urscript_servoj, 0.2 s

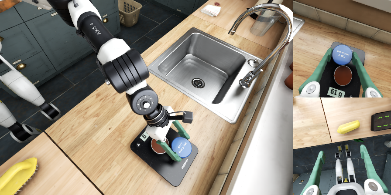R joints 167 3 -124 101 -50 43 -172, 510 -51 1164, 0 0 -100, 0 -100 0, 124. L joints 117 13 -110 34 -45 -8 126, 931 313 984, 64 12 -76, 18 -98 0, 68. Torso joints 456. Camera 896 118 1500, -29 45 -84, 78 62 6
servoj([2.9158, 0.0571, -2.1698, 1.7550, -0.8788, 0.7566, -3.0099]) # right
rq_move(0) # right
servoj([2.0466, 0.2249, -1.9125, 0.5979, -0.7927, -0.1345, 2.1926]) # left
rq_move(114) # left
set_torso([0.456])

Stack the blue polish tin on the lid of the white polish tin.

servoj([2.9186, 0.0565, -2.1692, 1.7542, -0.8800, 0.7587, -3.0103]) # right
servoj([2.0795, 0.3533, -1.8054, 0.8168, -0.8637, -0.2553, 2.1940]) # left
rq_move(126) # left
set_torso([0.455])
